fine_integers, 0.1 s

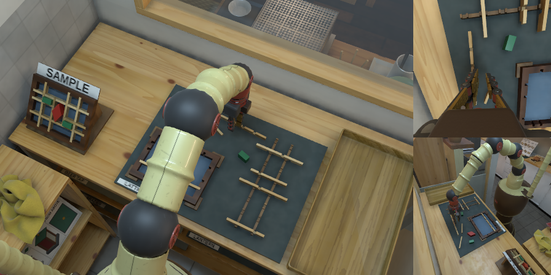R 685 171 65, 0 0 -100, -99 -11 0, 19. Camera 77 -187 1352, 35 28 -89, 59 -81 -2
68465,17071,6541,-23353,21013,80,1909

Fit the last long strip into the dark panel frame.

69123,17236,6575,-23354,21013,87,1908
